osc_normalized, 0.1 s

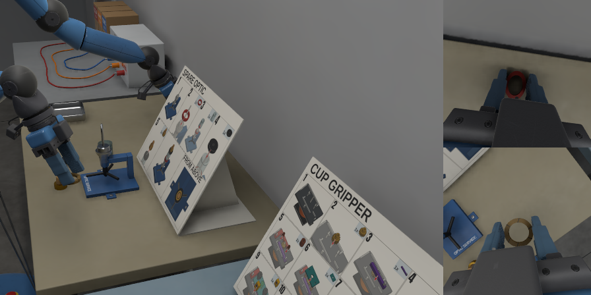R 537 -204 134, 42 1 -91, 3 -100 0, 45. L 611 507 19, 43 24 -87, 48 -88 0, 33. Base. Camera 1040 -1197 702, -15 89 -42, 98 17 2

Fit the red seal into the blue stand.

[0.000, 0.000, 0.000, 0.000, 0.000, 0.000, 0.25, 0.001, -0.001, 0.030, 0.000, 0.000, 0.000, 0.34, 0.000, 0.000, 0.000]
